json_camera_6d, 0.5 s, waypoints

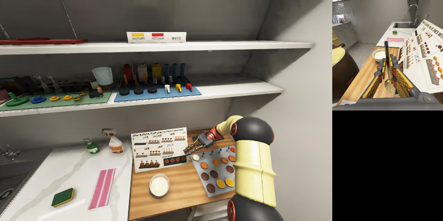R 143 282 748, -85 52 -7, -39 -52 76, 9. Base. Camera 866, 0 -82 -57
{"arm": {"position": [0.143, 0.282, 0.748], "rotation": [-0.362, -0.672, -0.646, -0.386, -0.523, 0.760], "gripper": 0.009}, "base": [0.000, 0.000, 0.000]}

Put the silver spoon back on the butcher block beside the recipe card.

{"arm": {"position": [0.262, 0.218, 0.904], "rotation": [-0.655, -0.476, -0.586, -0.307, -0.541, 0.783], "gripper": 0.000}, "base": [0.000, 0.000, 0.000]}
